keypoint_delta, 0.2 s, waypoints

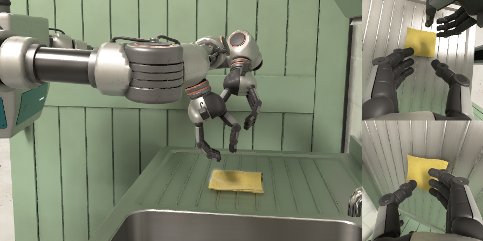R 107 281 1163, 40 92 -1, -92 40 2, 23, tips 0 -21 145, 23 20 147, 0 20 147, -23 20 147. L 153 227 1281, -10 82 -56, -100 -7 7, 35, tips 0 27 145, 23 -25 147, 0 -25 147, -23 -26 146. Base. Camera 380, 0 18 98, 100 -1 0

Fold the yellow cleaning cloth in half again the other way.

R502469479522492499463513501t500483500i500517500m500517500r500517500 L500500500495500500504500499t500501500i500500500m500499500r500501501 B500500500
